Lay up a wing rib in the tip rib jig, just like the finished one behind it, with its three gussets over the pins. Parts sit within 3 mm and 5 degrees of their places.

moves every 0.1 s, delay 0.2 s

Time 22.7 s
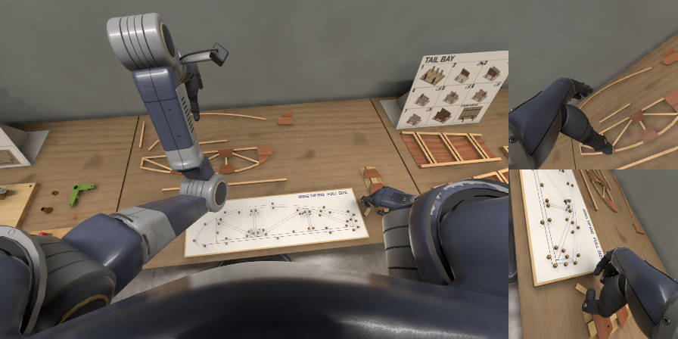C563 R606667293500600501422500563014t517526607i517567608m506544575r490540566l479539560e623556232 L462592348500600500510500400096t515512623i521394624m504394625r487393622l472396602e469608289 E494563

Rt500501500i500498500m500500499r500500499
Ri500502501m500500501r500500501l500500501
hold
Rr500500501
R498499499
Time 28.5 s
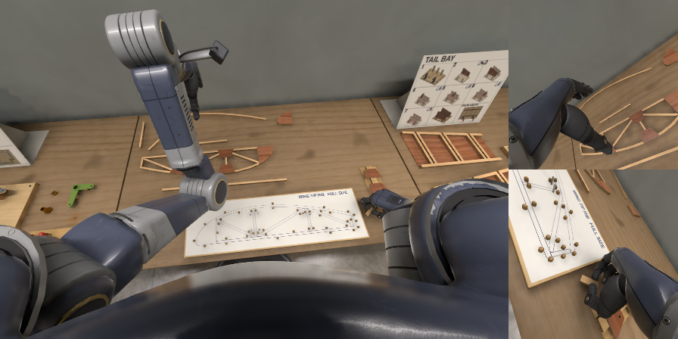C563 R608675295500600500431500573002t518534606i519556608m506545565r490542558l478541552e623563232 L462592348500600500510500400096t515512623i521394624m504394625r487393622l472396602e469608289 E494563

hold
hold
R498499506500499500500
R497498514501497500500e501507508
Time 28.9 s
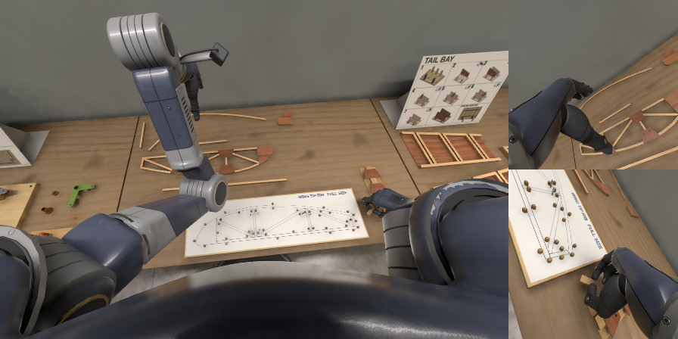C563 R608674295500600500431500573002t518534606i519556608m506545565r490542558l478541552e623562232 L462592348500600500510500400096t515512623i521394624m504394625r487393622l472396602e469608288 E494563

R496498524501496500500e501513512
R496498531500495500500e502515518
R493497536500493500500e502516523
R491496537500493500500e501516524
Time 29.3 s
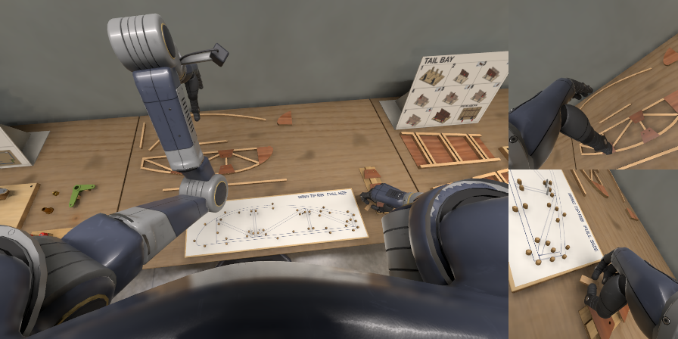C563 R607674303500600500428500569002t518534606i519556608m506545565r490542558l478541552e624567238 L462592348500600500510500400096t515512623i521394624m504394625r487393622l472396602e470609289 E494563

R487497536500492500500e499517526
R484498536500491500500
R482499535501490500500e496516532
R479500534501490500500
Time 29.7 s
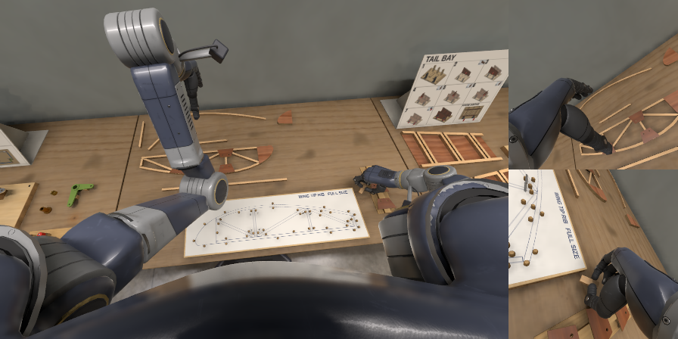C563 R603672319500600500420500560002t518534606i519556608m506545565r490542558l478541552e624572250 L462591348500600500510500400096t515512623i521394624m504394625r487393622l472396602e469608289 E494563

R479500534500489499500
R480500534500489499500
R480500532500489500500
R479500530500489500500
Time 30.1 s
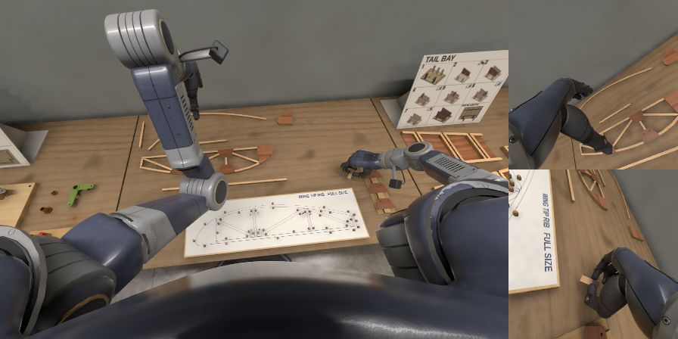C563 R595672335500600500411500546002t518534606i519556608m506545565r490542558l478541552e621577266 L462591348500600500510500400096t515512623i521394624m504394625r487393622l472396602e470608289 E494563

R479499532500489500500e481506542
R479500533500489500500
R480505531501490500500
R483511526501492500500
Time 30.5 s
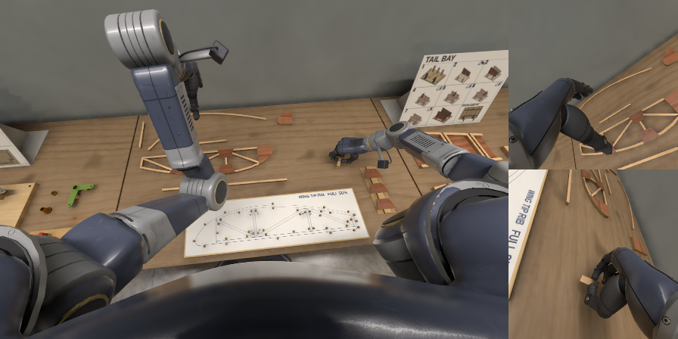C563 R586673350500600499405500530002t518534606i519556608m506545565r490542558l478541552e612581284 L462592348500600500510500400096t515512623i521394624m504394625r487393622l472396602e470608289 E494563

R490514515500495499500
R496513504
R500507499
hold
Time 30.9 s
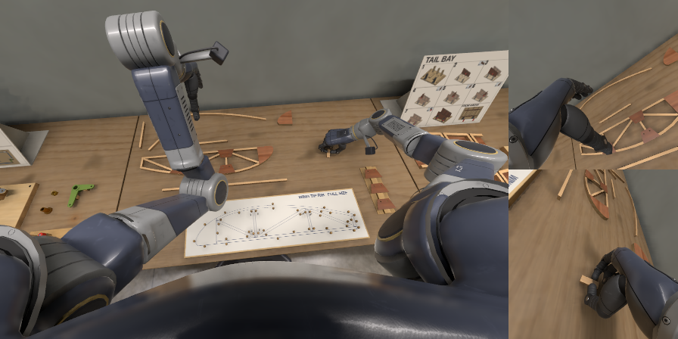C563 R581678359500600499402500520002t518534606i519556608m506545565r490542558l478541552e603587294 L462592348500600500510500400096t515512623i521394624m504394625r487393622l472396602e470608288 E494563

hold
hold
R499499499500500500500i500497499
Rt500501500i500499500
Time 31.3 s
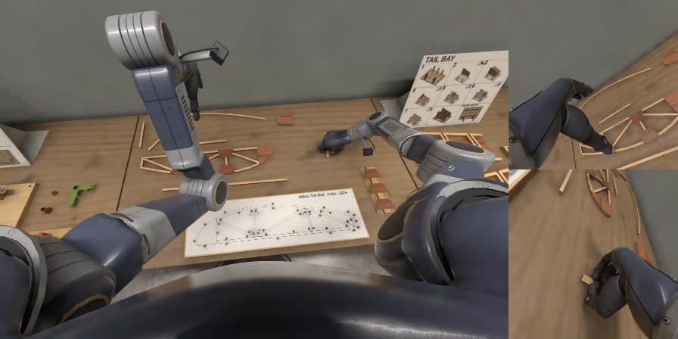C563 R581680360500600499402500521002t518534606i519557608m506545565r490542558l478541552e602587294 L462592348500600500510500400096t515512623i521394624m504394625r487393622l472396602e470608289 E494563

Rt500499500i500501500
Rt500497501i500502500
Rt500496501i500504500
Rt500491500i499510500m500499503r500500502l500499502
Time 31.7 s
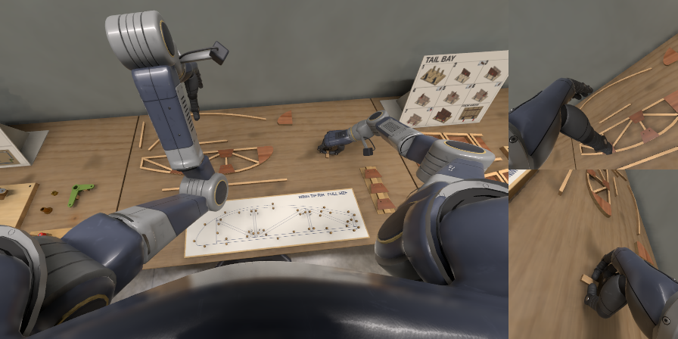C563 R581680359500600499402500521003t518533606i519557608m506545565r490542558l478541552e603587294 L462592348500600500510500400096t515512623i521394624m504394625r487393622l472396602e470608288 E494563

R499499498t499486500i498517499m500499506r500497503l501498503
Rt498488500i498515499m500500506r500499506l500498505
Rm500500505l500499504
R499499499m500500504r500501503l500500503
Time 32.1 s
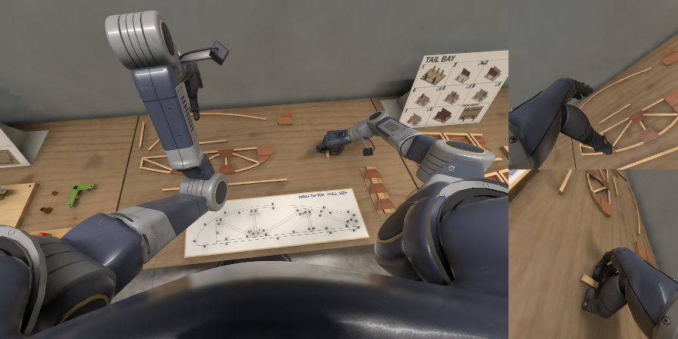C563 R581680359500600499402500521022t517521607i517571608m506544569r490540560l479540554e603587294 L462592348500600500510500400096t515512623i521394624m504394625r487393622l472396602e470608288 E494563

R499498499r500500502
R499490499r500500502l500500502e502493502
R500483499500501501500
R500485499499507502500
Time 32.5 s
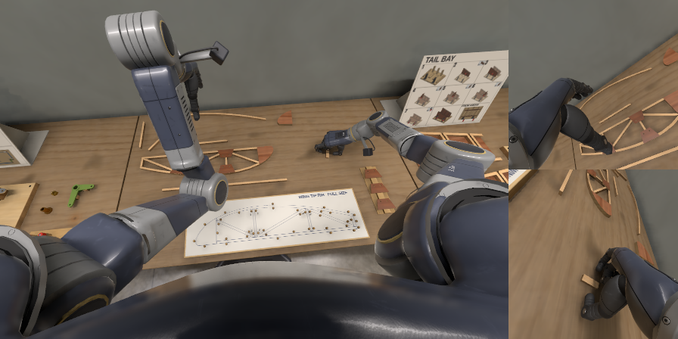C563 R581679359500600499402500521029t516517607i516577607m506544574r490541565l479539558e603586294 L462592348500600500510500400096t515512623i521394624m504394625r487393622l472396602e470608288 E494563

R500490499498512504500
R500494499497515505500
R500498498496516505500e506502492
R499500498497516505500
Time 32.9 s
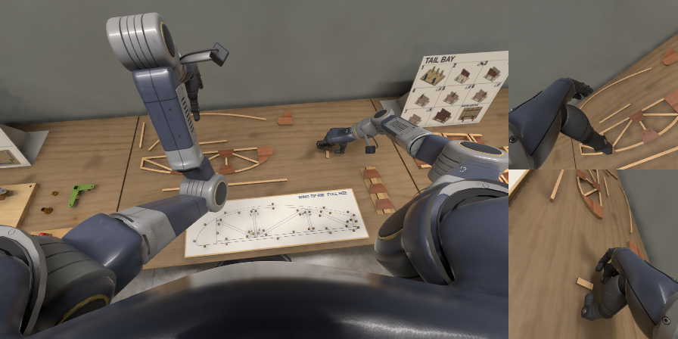C563 R581674359496600497406497533029t516517607i516577607m506544574r490541566l478539559e607585290 L462592348500600500510500400096t515512623i521394624m504394625r487393622l472396602e470608288 E494563

R500500499497516505500e504509487
R499500498497516505500
R499500498497516505500
R500500498497516505500
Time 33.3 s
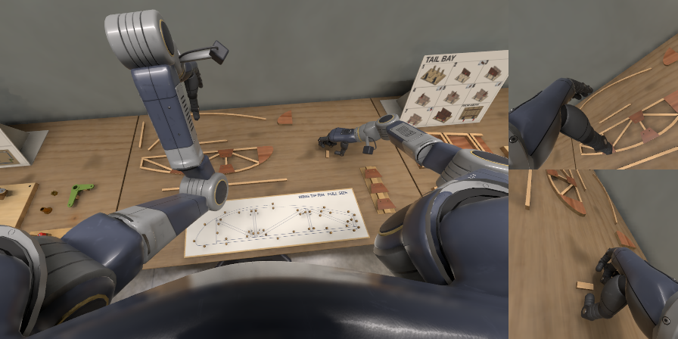C563 R581674359487599494417492555029t516517607i516577607m506544574r490541566l478539559e610587284 L462591348500600500510500400096t515512623i521394624m504394625r487393622l472396602e470608288 E494563

R501499498497516505500
R501499498497516505500
R500500498497516505500
R500500498497516505500e504500491
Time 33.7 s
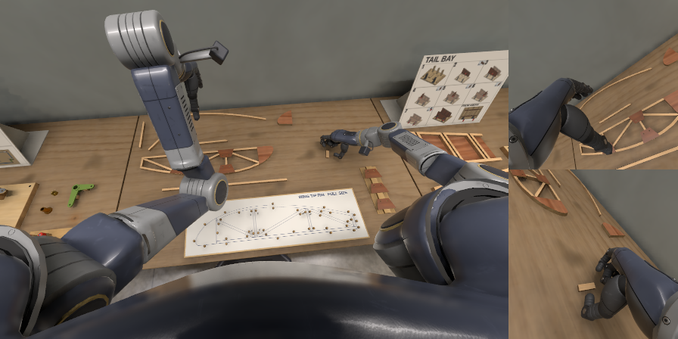C563 R581674359477597493434490574029t516517607i516577607m506544574r490541566l478539559e612589278 L462592348500600500510500400096t515512623i521394624m504394625r487393622l472396602e470608289 E494563

R500499498497516504500
R500499498497516504500
R500500498497516505500e501508486
R500500498497516505500
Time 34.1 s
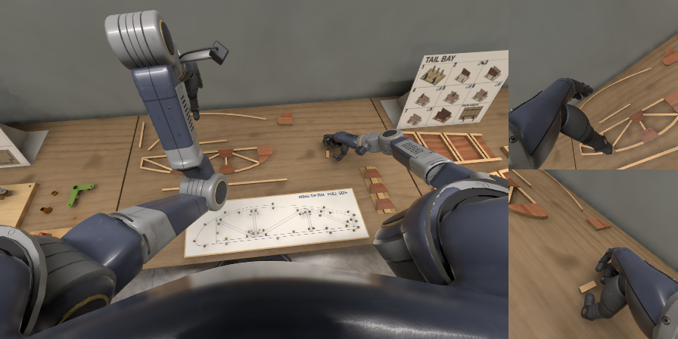C563 R581674358469595495455490589029t516517607i516577607m506544574r490541566l478539559e614589273 L462592348500600500510500400096t515512623i521394624m504394625r487393622l472396602e470608289 E494563

R499499498497516505500
R499500498497515505500
R500500498497516505500
R500500497497516505500
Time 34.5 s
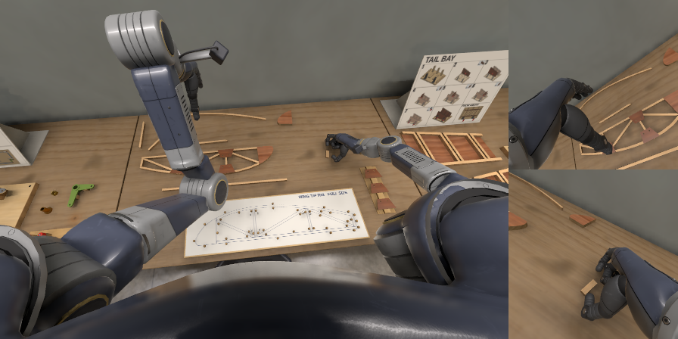C563 R581674358460592499479492597029t516517607i516577607m506544574r490541566l478539559e615590268 L462592348500600500510500400096t515512623i521394624m504394625r487393622l472396602e470608289 E494563

R501500497497516504500
R500500498497515504500
R499499498497514505500
R499499498498511504500
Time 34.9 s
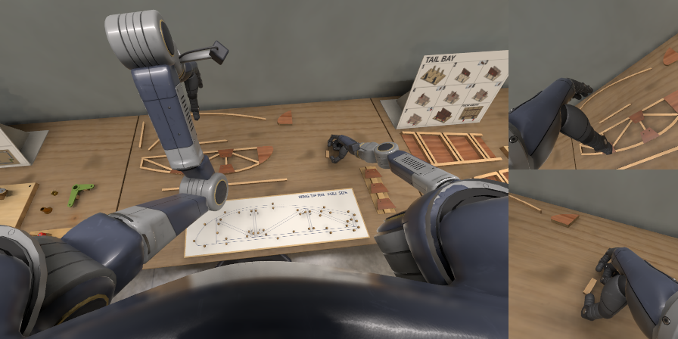C563 R581675358454589505504496600029t516517607i516577607m506544574r490541566l478539559e617588265 L462592348500600500510500400096t515512623i521394624m504394625r487393622l472396602e470608289 E494563

R499500498498508502500
hold
R499499499500501500500
hold
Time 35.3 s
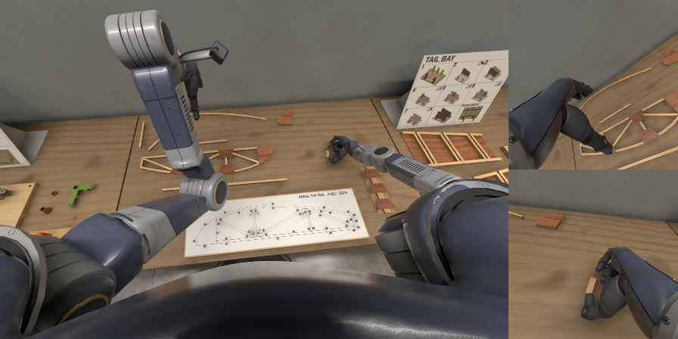C563 R581675358451587509519500598029t516517607i516577607m506544574r490541566l478539559e618585266 L462592348500600500510500400096t515512623i521394624m504394625r487393622l472396602e470608289 E494563

hold
R499501499
R499503500
R498506500500499500500
R497509499
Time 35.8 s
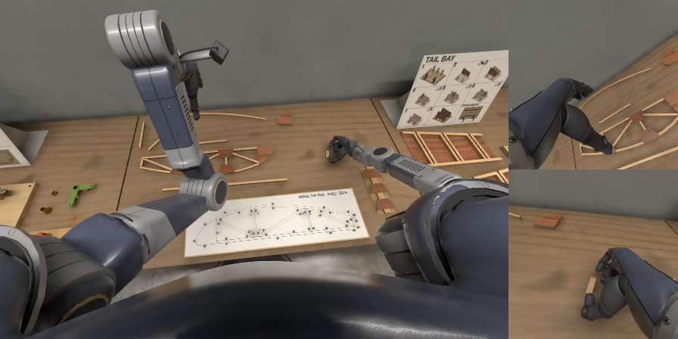C563 R581676358451587510519500598029t516517607i516577607m506544574r490541566l478539559e617586266 L462592348500600500510500400096t515512623i521394624m504394625r487393622l472396602e470608289 E494563

R497507499
R499503499
hold
R499500499
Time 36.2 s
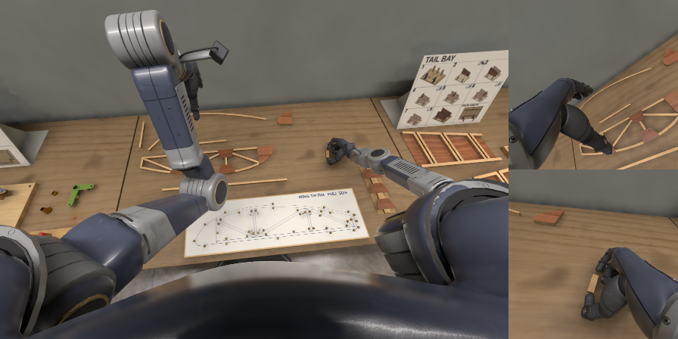C563 R580679358451587509519500598029t516517607i516577607m506544574r490541566l478539559e616590266 L462592348500600500510500400096t515512623i521394624m504394625r487393622l472396602e470608289 E494563

hold
R499499499
hold
R499500499
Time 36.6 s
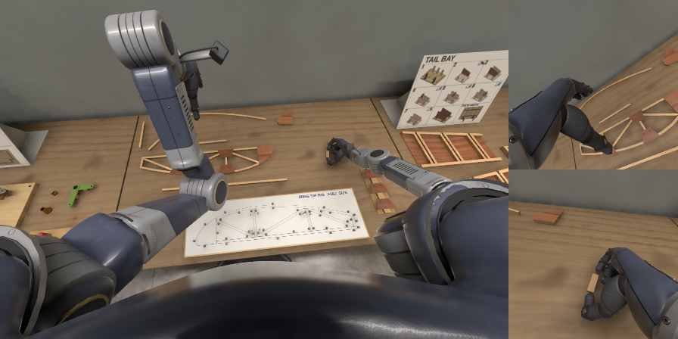C563 R580679358451587509519500598029t516517607i516577607m506544574r490541566l478539559e615590266 L462592348500600500510500400096t515512623i521394624m504394625r487393622l472396602e470608289 E494563

hold
R499500499
R499500499
R499500499
R500500499
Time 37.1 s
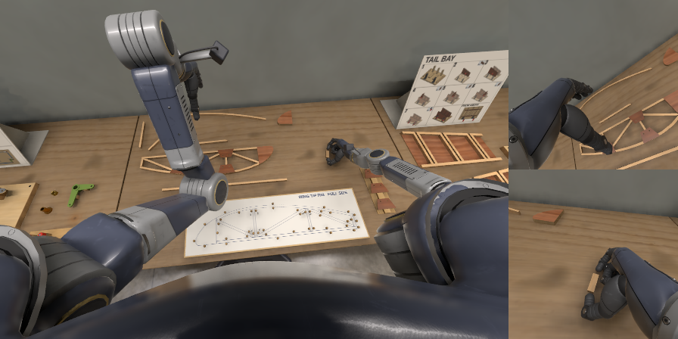C563 R580680358451587509518500598029t516517607i516577607m506544574r490541566l478539559e615591266 L462592348500600500510500400096t515512623i521394624m504394625r487393622l472396602e470608289 E494563

R500500499
R499500499
R499500499
hold
hold
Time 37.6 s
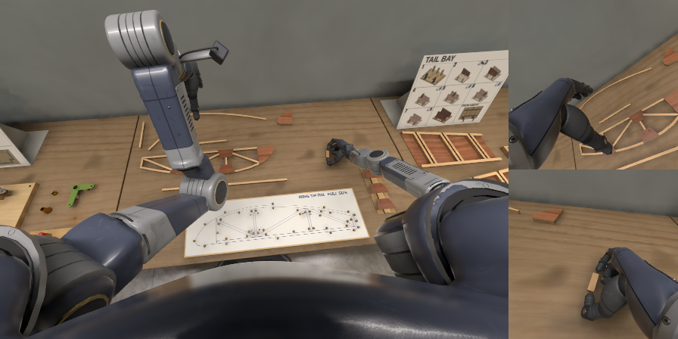C563 R580680358451587509519500598029t516517607i516577607m506544574r490541566l478539559e615591266 L462592348500600500510500400096t515512623i521394624m504394625r487393622l472396602e470608289 E494563

Rt501506500i500495501
hold
Ri501495500
Ri501495500
Ri501495500
Rt499498499i500499499
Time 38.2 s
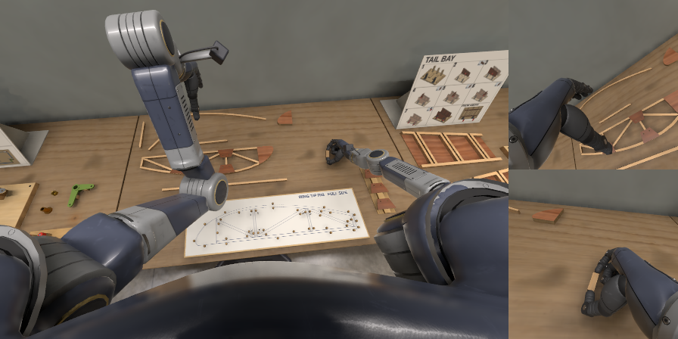C563 R580680358451587509518500598021t517522607i517572608m506544574r490541566l478539559e615591266 L462592348500600500510500400096t515512623i521394624m504394625r487393622l472396602e470608289 E494563

Rt499501499i500498499m500500498r500500498l501500498
R499500499t500501499i500499499m500500497r500500497
Rt500503500i500498500m500500497l501500497
Ri500497500m500500497r500500497
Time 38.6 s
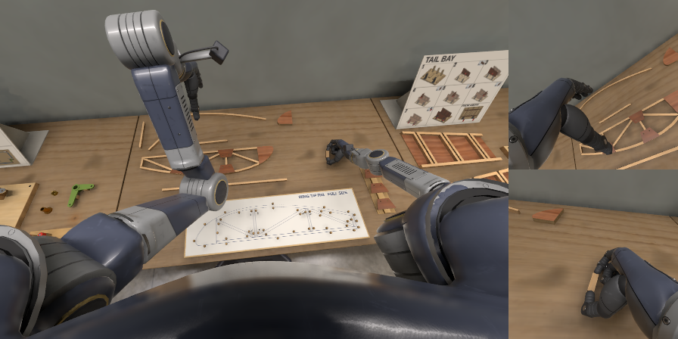C563 R580680358451587509518500598020t517521606i517570607m506544573r490541565l479539558e615591266 L462592348500600500510500400096t515512623i521394624m504394625r487393622l472396602e470608289 E494563

R499500499m500500497l500501498
hold
hold
Rt500502499i501496499m500500499r499501499l500500499
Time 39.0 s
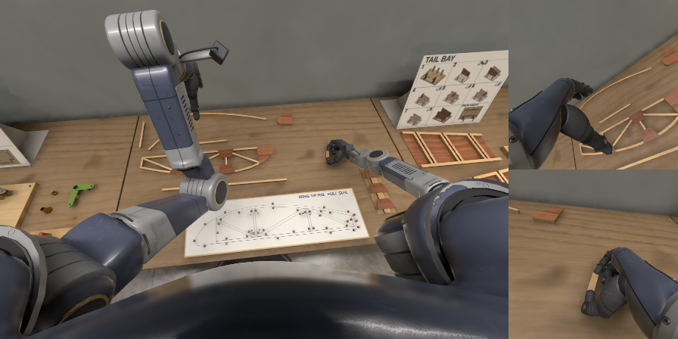C563 R580680358451587509519500598019t517522606i517569608m506544568r490541561l479540555e615591266 L462592348500600500510500400096t515512623i521394624m504394625r487393622l472396602e470608289 E494563

Rr499501498
Rt500503499m500500498l500501498
Rr500501498
Rm500501498r500501498
R499498499i500495498l500500499
R499497499m500500499
R499496499t499502499i500496498
R499495499t499501499i500497499m500500501r500500501l501500501
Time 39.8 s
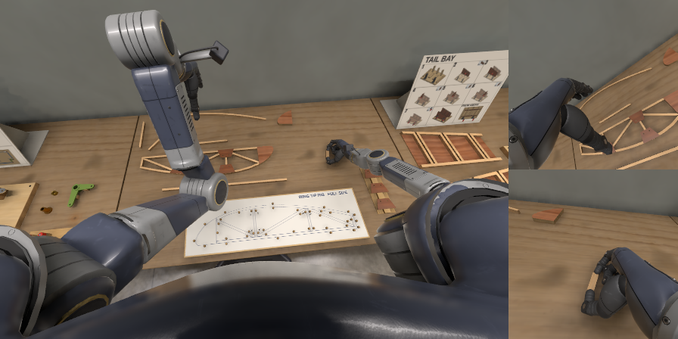C563 R580680358451587509518500598019t518523607i517569608m506545565r490542558l478541553e615591266 L462592348500600500510500400096t515512623i521394624m504394625r487393622l472396602e470608289 E494563

R499495499m500500502r500499501
R499496499r500499502
Rl500499501
hold
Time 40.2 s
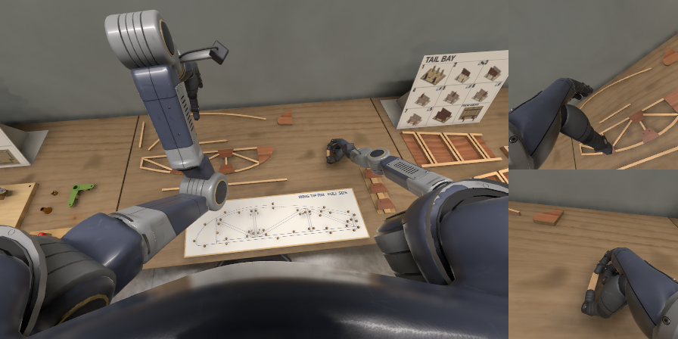C563 R580679358451587509519500598019t517523606i517570608m506544567r490541559l479541553e616590266 L462592348500600500510500400096t515512623i521394624m504394625r487393622l472396602e470608289 E494563

hold
hold
Re497506496
Re495511492
Re495513491
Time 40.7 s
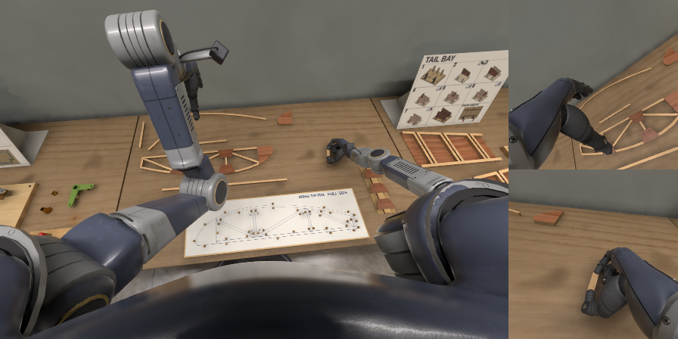C563 R580679358451587509518500598019t517523606i517570608m506544567r490541560l478540554e615591265 L462592348500600500510500400096t515512623i521394624m504394625r487393622l472396602e470608288 E494563

Re494514491
R499498499e492516490
Re490517489
Re488519490
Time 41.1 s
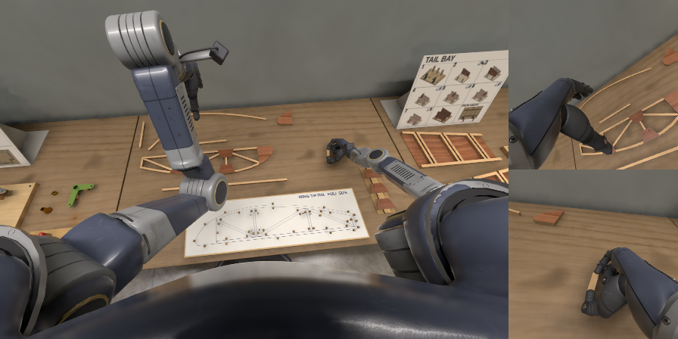C563 R580679358451587509519500598019t517523606i517570608m506544567r490541560l478540554e613597260 L462592348500600500510500400096t515512623i521394624m504394625r487393622l472396602e470608289 E494563

Re487520490
Re485521491
Re483521492
Re480521493
